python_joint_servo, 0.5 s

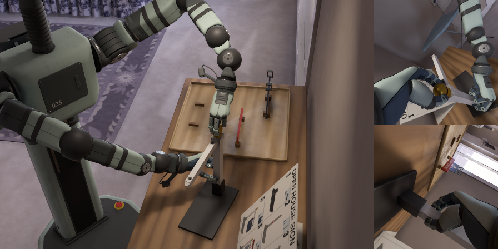R joints 81 -21 40 62 -19 24 -142, 502 278 834, 84 34 -42, -37 93 0, 19, tips 12 23 104, 20 54 106, 4 54 106, -9 36 47. L joints 142 54 35 97 35 -36 -93, 508 277 1043, -1 0 -100, -53 85 0, 25, tips 14 -20 104, 21 -57 105, 6 -58 105, -8 -33 51. Torso joints 737. Base. Camera 1237 -424 1918, -59 48 -65, 66 75 -5
right.servo_j([1.410, -0.360, 0.700, 1.087, -0.329, 0.411, -2.472])
right.gripper.move(0.019)
right.move_thumb(0.012, 0.023, 0.104)
right.move_index(0.020, 0.054, 0.106)
right.move_middle(0.004, 0.054, 0.106)
right.move_ring(-0.009, 0.036, 0.047)
left.servo_j([2.478, 0.948, 0.607, 1.701, 0.618, -0.628, -1.627])
left.gripper.move(0.025)
left.move_thumb(0.014, -0.020, 0.104)
left.move_index(0.021, -0.057, 0.105)
left.move_middle(0.006, -0.058, 0.105)
left.move_ring(-0.008, -0.033, 0.051)
torso.move(0.737)
base.move(0.000, 0.000, 0.000)

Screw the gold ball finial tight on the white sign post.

right.servo_j([1.412, -0.359, 0.700, 1.091, -0.329, 0.414, -2.472])
right.gripper.move(0.004)
right.move_thumb(0.013, 0.038, 0.100)
right.move_index(0.019, 0.045, 0.103)
right.move_middle(0.004, 0.045, 0.102)
left.servo_j([2.289, 0.524, 0.340, 1.226, 0.322, -1.461, -2.404])
left.gripper.move(0.010)
left.move_thumb(0.013, -0.029, 0.102)
left.move_index(0.019, -0.053, 0.104)
left.move_middle(0.005, -0.053, 0.104)
left.move_ring(-0.008, -0.034, 0.049)
